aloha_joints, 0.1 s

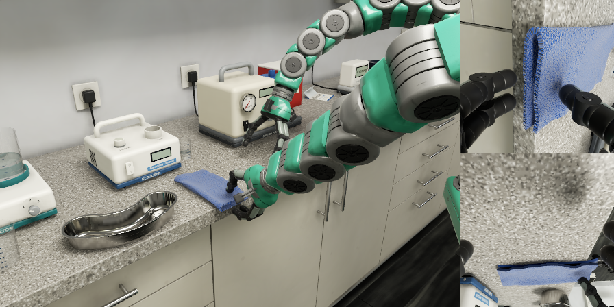R joints -22 8 24 22 -21 16 -142, 667 -81 58, 26 43 -87, -86 52 0, 110, tips 0 -64 146, 12 63 147, -12 63 147. L joints -1 7 21 32 -15 -3 135, 673 132 10, 65 -39 -65, 56 -33 76, 36, tips 0 27 145, 12 -25 147, -12 -26 147. Camera 426 856 473, 31 -86 -41, -94 -33 -2
[-0.010, 0.127, 0.375, 0.565, -0.263, -0.048, 2.365, 0.28, 0.000, 0.027, 0.145, 0.012, -0.025, 0.147, -0.012, -0.026, 0.147, -0.392, 0.131, 0.412, 0.381, -0.375, 0.279, -2.478, 0.87, 0.000, -0.064, 0.146, 0.012, 0.063, 0.147, -0.012, 0.063, 0.147]

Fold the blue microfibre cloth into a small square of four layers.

[-0.031, 0.127, 0.372, 0.558, -0.251, -0.044, 2.371, 0.29, 0.000, 0.028, 0.145, 0.012, -0.025, 0.147, -0.012, -0.026, 0.147, -0.392, 0.131, 0.413, 0.381, -0.375, 0.279, -2.479, 0.87, 0.000, -0.064, 0.146, 0.012, 0.063, 0.147, -0.012, 0.063, 0.147]
